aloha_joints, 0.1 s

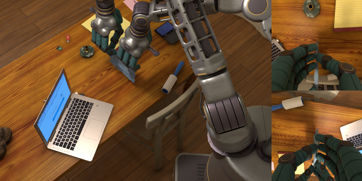R joints -41 78 33 67 -53 62 -57, 471 546 221, 7 10 -99, -80 60 1, 0, tips 0 -11 230, 37 6 232, 0 15 235, -37 7 232. L joints 13 44 -42 83 16 52 86, 579 668 187, -7 -6 -100, 74 -67 -1, 0, tips 0 11 229, 37 -9 232, 0 -16 234, -37 -11 232. Torso joints 146. Camera -635 497 1679, 54 2 -84, 6 -100 2
[0.226, 0.766, -0.727, 1.451, 0.280, 0.915, 1.507, 0.00, 0.000, 0.011, 0.229, 0.037, -0.009, 0.232, 0.000, -0.016, 0.234, -0.037, -0.011, 0.232, -0.714, 1.366, 0.584, 1.162, -0.921, 1.079, -0.991, 0.00, 0.000, -0.011, 0.230, 0.037, 0.006, 0.232, 0.000, 0.015, 0.235, -0.037, 0.007, 0.232, 0.146]

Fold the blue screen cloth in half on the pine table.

[0.225, 0.768, -0.727, 1.450, 0.280, 0.915, 1.508, 0.00, 0.000, 0.007, 0.227, 0.037, -0.009, 0.232, 0.000, -0.010, 0.232, -0.037, -0.011, 0.232, -0.713, 1.365, 0.584, 1.163, -0.921, 1.079, -0.993, 0.00, 0.000, -0.004, 0.226, 0.037, 0.007, 0.232, 0.000, 0.006, 0.232, -0.037, 0.007, 0.232, 0.146]
